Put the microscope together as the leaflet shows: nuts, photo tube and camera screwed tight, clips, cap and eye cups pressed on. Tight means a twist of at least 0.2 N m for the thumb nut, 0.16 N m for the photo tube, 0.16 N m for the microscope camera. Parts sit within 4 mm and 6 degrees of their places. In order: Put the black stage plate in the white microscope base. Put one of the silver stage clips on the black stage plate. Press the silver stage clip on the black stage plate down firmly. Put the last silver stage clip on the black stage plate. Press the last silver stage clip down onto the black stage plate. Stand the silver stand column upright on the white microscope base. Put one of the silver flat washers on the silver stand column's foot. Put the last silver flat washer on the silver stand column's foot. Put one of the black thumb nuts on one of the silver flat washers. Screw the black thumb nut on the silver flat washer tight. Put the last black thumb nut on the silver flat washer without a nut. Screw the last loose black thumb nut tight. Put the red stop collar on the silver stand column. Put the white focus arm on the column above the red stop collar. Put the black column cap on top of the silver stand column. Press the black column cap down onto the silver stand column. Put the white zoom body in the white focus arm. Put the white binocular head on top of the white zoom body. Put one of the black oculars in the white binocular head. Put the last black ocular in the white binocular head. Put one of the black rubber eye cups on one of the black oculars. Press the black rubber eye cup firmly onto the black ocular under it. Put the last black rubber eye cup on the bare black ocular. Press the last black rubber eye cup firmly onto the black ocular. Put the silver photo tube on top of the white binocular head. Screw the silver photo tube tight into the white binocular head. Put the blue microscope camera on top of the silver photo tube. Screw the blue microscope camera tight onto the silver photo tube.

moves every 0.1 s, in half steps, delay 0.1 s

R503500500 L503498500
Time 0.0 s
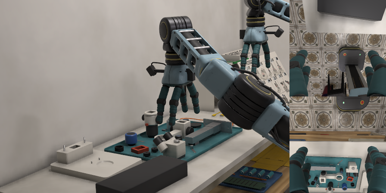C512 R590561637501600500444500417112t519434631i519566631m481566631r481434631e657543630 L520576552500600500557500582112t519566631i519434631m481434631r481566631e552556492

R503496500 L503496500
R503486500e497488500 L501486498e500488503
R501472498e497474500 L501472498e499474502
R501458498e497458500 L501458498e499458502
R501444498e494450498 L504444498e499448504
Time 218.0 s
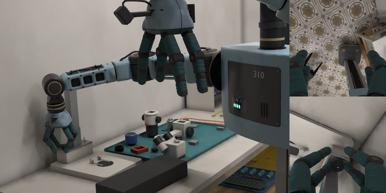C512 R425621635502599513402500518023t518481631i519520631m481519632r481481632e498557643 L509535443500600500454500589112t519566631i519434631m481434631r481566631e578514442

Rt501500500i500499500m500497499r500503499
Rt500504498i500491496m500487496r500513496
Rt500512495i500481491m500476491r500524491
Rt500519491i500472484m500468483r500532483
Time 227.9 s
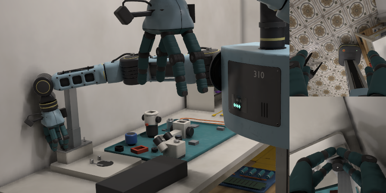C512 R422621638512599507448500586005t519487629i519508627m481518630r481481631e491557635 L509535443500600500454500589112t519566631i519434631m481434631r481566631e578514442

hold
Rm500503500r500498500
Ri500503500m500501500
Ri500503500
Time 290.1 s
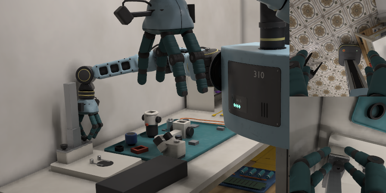C512 R443621666495599488594501465024t518480631i519520631m481520632r481482631e520553659 L509535443500600500454500589112t519566631i519434631m481434631r481566631e578514442

R511498495500552500500t500505500i500495500m500499499r500500499
R515498490500584500500t500503499i500496499m500492498r500505499e532500515
R518496487500606500500t500508496i500487494m500481493r500515494e538500517
R516496483500616500500t500513493i500479489m500472488r500524489
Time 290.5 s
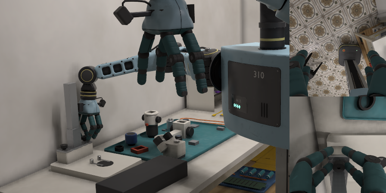C512 R444621665491599491577501437013t518485631i519515630m481520632r481483631e523552660 L509535443500600500454500589112t519566631i519434631m481434631r481566631e578514442

R513496482498618501500t500513493i500480489m500471486r500526487
R511498481498612501500t500507497i500488494m500472487r500525488
R506498486498580501500t500505498i500491496m500473488r500524489
R504498491498544501500i500492496m500474488r500523489
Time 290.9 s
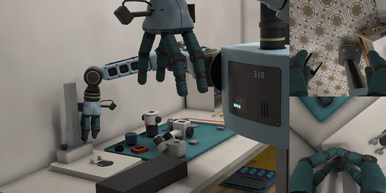C512 R445621662487599498523501403000t519492627i519504625m481518631r481484631e528552662 L509535443500600500454500589112t519566631i519434631m481434631r481566631e578514442

Rt500505498i500493496m500475488r500523489
Rt500504498i500493497m500476489r500522490
R502496499i500494497r500521490
Rt500504499m500477490
R502496499500496500500t500502499i500496498m500479491r500518492
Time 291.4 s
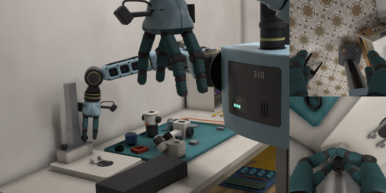C512 R446621661486599499511501401000t519492627i519504626m481518631r481484631e529551662 L509535443500600500454500589112t519566631i519434631m481434631r481566631e578514442

R503494501500490500500t500495502i500506502m500489496r500508497
R500492504500468500500t500487503i500516505m500501499r500497500
R499494512500432500500t500485503i500519505m500506500r500493500
R495494516500402500500t500489502r500492500
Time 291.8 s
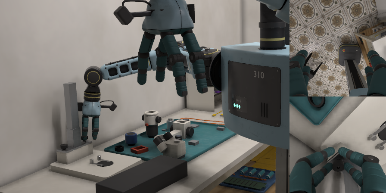C512 R445620662487599498521501402013t518484630i519512629m481520631r481482631e529551662 L509535443500600500454500589112t519566631i519434631m481434631r481566631e578514442

R493496517500384500500m500505500
R488498517500380500500m500502499r500497500
R485498514501378502500i500502500m500501500
R487498509501398502500r500501500
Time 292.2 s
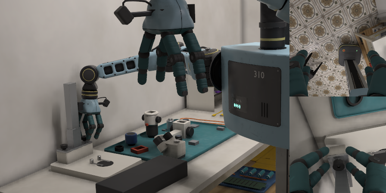C512 R444620665492599490576500435031t518476631i519523631m481525631r481475631e525552661 L509535443500600500454500589112t519566631i519434631m481434631r481566631e578514442

R493498504501436502500m500499500
Rm500499500
hold
R502498499500498500500
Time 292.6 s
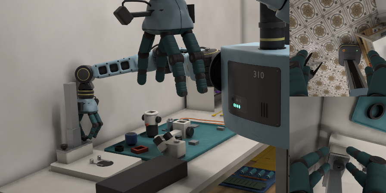C512 R443620666495599488594500466032t518476631i519524631m481524631r481476631e520553659 L509535443500600500454500589112t519566631i519434631m481434631r481566631e578514442

hold
R502498499
hold
R504498500t500506500i500494500m500494500r500505500
R505500502501502502500t500503499i500496499m500496499r500504499
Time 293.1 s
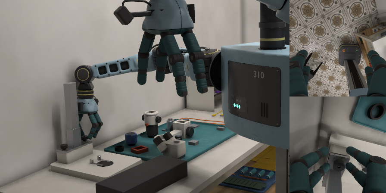C512 R442620666495599487594500467032t518476631i519524631m481524631r481476631e519553659 L509535443500600500454500589112t519566631i519434631m481434631r481566631e578514442

R507500501501506502500t500511496i500482494m500482494r500518494
R507500501501512502500t500519492i500470486m500469486r500530486
R508498498500522500500t500524488i500464478m500462477r500536478
R511498495500552500500t500516492i500476485r500535479
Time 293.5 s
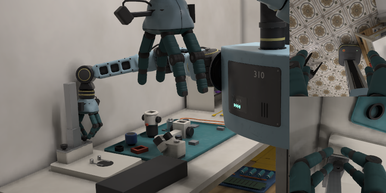C512 R443620666494599488593501464004t519488627i519508626m481519630r481483629e520553659 L510535443500600500454500589112t519566631i519434631m481434631r481566631e578514442

R515498490500582500500i500483489e532500515
R516498487500606500500t500512494m500464478r500534479
R516498483498616501500
R513498482498618501500
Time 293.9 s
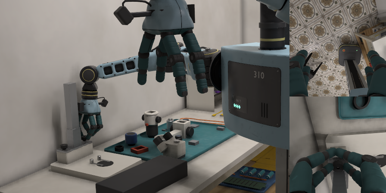C512 R445621665490599491573501431000t519492626i519502624m481518630r481484629e525552661 L509535443500600500454500589112t519566631i519434631m481434631r481566631e578514442

R511498481498612501500
R506498486498580501500
R504498491498544501500
hold
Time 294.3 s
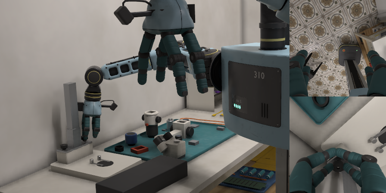C512 R446621662486599498519501402000t519492626i519502624m481518630r481484629e529551662 L509535443500600500454500589112t519566631i519434631m481434631r481566631e578514442

hold
hold
hold
R502498499500494500500t500511494i500484489m500465479r500533480
R500498500500484500500t500504499i500494497m500476488r500522489
